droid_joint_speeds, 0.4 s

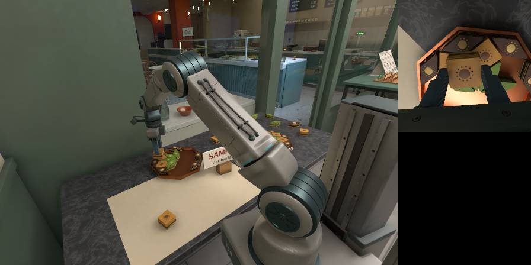R joints 60 46 -15 77 13 59 -58, 282 -570 959, 0 1 -100, -32 -95 -1, 44. Torso joints 544. Base. Camera 330 231 1415, -27 -86 -44, -94 33 -6

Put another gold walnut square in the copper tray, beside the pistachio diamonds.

[0.28, 0.33, -0.06, -0.51, 0.09, 0.19, 0.12, 0.64, 0.000, 0.000, 0.000, 0.000]
